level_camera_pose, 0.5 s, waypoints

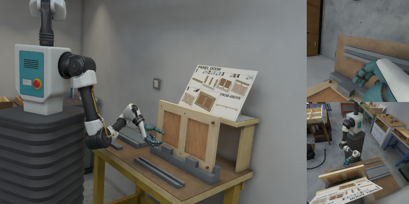R 74 435 1298, 98 16 -10, -19 82 -55, 32, tips 15 23 124, 24 71 125, 6 71 125, -10 40 66, -22 39 60. Base. Camera 607, 1 19 98, 100 -8 0
R519609574598516490481582445032t500500500i500500500m500500500r500500500l500500500 B500500500

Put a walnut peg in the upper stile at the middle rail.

R506618590587547487452588498032
